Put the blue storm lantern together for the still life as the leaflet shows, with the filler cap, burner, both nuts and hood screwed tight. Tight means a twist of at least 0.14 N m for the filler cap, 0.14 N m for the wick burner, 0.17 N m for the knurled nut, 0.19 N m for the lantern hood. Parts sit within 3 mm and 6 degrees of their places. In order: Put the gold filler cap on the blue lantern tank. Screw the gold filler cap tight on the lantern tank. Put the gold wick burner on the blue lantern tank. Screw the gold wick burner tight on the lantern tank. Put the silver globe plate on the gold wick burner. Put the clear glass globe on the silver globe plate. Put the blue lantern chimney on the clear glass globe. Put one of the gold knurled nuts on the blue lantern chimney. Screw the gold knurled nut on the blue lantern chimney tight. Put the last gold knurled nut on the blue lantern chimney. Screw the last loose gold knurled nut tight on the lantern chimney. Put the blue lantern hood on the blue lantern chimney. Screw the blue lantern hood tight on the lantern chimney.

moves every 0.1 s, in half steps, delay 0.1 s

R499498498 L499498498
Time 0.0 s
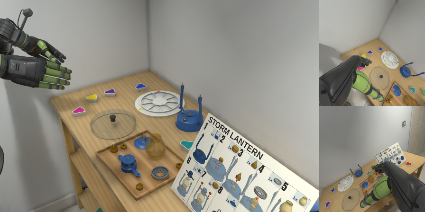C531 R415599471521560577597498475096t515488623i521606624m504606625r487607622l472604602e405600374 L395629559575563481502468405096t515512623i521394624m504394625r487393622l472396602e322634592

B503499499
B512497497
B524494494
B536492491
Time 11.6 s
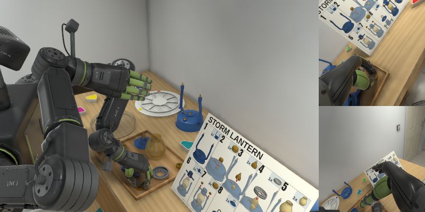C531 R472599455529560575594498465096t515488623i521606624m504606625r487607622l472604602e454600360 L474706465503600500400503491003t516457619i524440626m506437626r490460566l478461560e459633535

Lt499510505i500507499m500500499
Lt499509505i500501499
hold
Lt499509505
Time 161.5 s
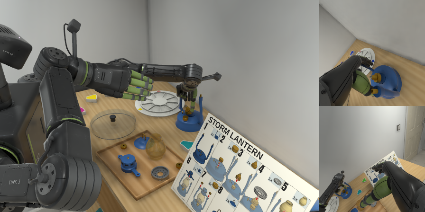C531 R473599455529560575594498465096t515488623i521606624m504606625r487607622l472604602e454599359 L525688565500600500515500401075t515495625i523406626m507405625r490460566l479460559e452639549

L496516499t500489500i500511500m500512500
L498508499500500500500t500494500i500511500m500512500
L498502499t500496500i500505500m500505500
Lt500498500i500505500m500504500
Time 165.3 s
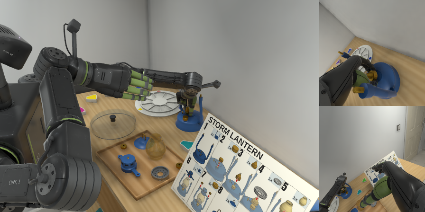C531 R473599455529560575594498465096t515488623i521606624m504606625r487607622l472604602e454599359 L524696565500600500516500401026t515473624i524433625m506433625r490459557l479459552e452643548

L496470499
L496468499
L492472494r499499499
L486482489
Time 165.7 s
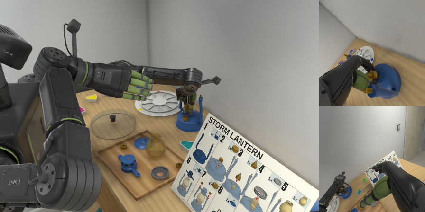C531 R473599455529560575594498465096t515488623i521606624m504606625r487607622l472604602e454599359 L524691565500600500516500401026t515473624i524433625m506433625r490458557l478458551e451641549

L475490483
L467496477
L457500470
L451502462t500489497i499507498m500505498r500499500
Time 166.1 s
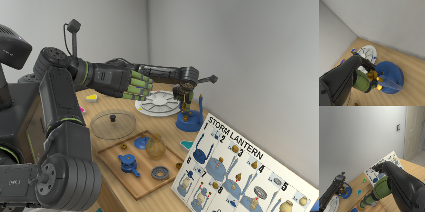C531 R473599455529560575594498465096t515488623i521606624m504606625r487607622l472604602e454599359 L520688562500600500516500401026t515473624i524433625m506433625r490458556l478458551e448641553

L446502461t500490498i499506498e475496529
L444504462t501488497i499507498e475482529
L445504463t501486497m500506498e479480524
L451504465e485488516
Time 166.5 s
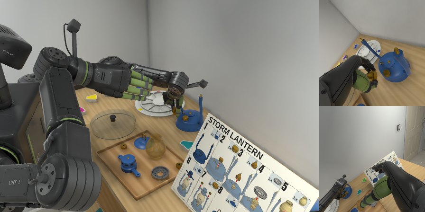C531 R473599455529560575594498465096t515488623i521606624m504606625r487607622l472604602e454599359 L509690554501600500516500401026t515474624i524433625m506433625r490457556l478458551e443640560

L460510470e489488511
L468520476i499508498e496490505
L478530483e498490503
L487534490t501490498i499505499m500504499e500494500
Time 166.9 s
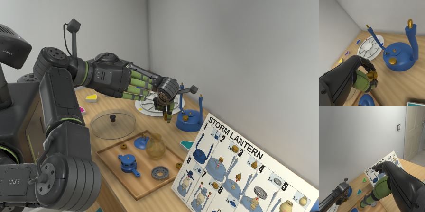C531 R473599455529560575594498465096t515488623i521606624m504606625r487607622l472604602e454599359 L500693548500600500516500401025t515473624i524433625m506433625r490457556l478458551e440638563

L496536495e508494493
L501538496e510502490
L501534498i499506498e509506492
L498528499i499506499e502508497
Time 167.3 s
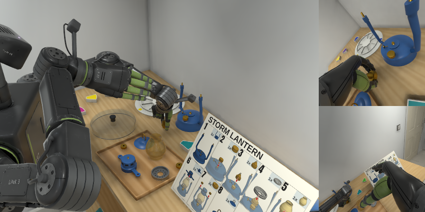C531 R473599455529560575594498465096t515488623i521606624m504606625r487607622l472604602e454599359 L499702546500600500517500401026t515473624i523433625m506433625r490457556l478458551e441637562

L497518500e502514497
Le501506498
hold
hold
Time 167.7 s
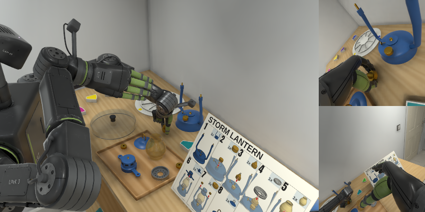C531 R473599455529560575594498465096t515488623i521606624m504606625r487607622l472604602e454599359 L499706547500600500516500401026t515473625i523433626m506433625r490457556l478458551e441639562

hold
L498498499
L497502498
L496504499
L497504500
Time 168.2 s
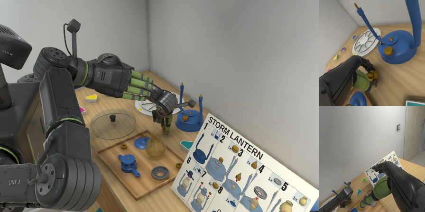C531 R473599455529560575594498465096t515488623i521606624m504606625r487607622l472604602e454599359 L499706547500600500516500401026t515473625i523433626m506433625r490457556l478458551e441639562

L497504500
L497504498
L497502498
hold
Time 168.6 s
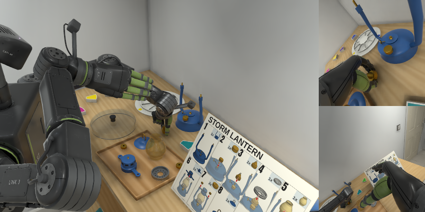C531 R473599455529560575594498465096t515488623i521606624m504606625r487607622l472604602e454599359 L498708547500600500516500401026t515473625i523433626m506433625r490457556l478458551e441639562

L497500500
hold
hold
hold
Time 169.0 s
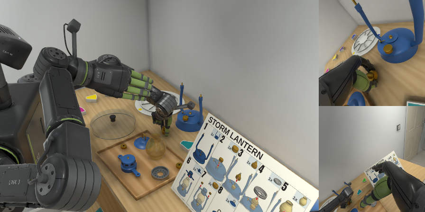C531 R473599455529560575594498465096t515488623i521606624m504606625r487607622l472604602e454599359 L498708547500600500516500401026t515473625i523433626m506433625r490457556l478458551e441640562

Lt500493499i500505499m500503499
Lt500494499i500504499m500502499
Lt500495499i500503499r500500501l500501501
L501496498t500495499m500501499r500501502l501501502
Lt500496499r500501503
